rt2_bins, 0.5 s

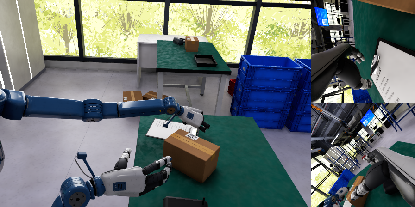R 778 10 326, 41 91 -9, 91 -41 9, 136, tips 21 -15 175, 30 148 177, 6 149 178, -18 150 173, -40 147 146. L 1066 651 60, 31 66 -68, -89 46 4, 89, tips 22 -11 177, 33 -122 178, 9 -122 178, -14 -57 94, -31 -55 84. Camera 797 -729 938, 0 88 -47, 100 2 4

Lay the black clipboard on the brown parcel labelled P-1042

0 128 128 128 128 128 128 0 128 128 128 128 128 128 128 128 128 128 128 128 128 128 128 123 126 124 128 128 128 88 128 128 128 128 128 128 128 128 128 128 128 128 128 128 128
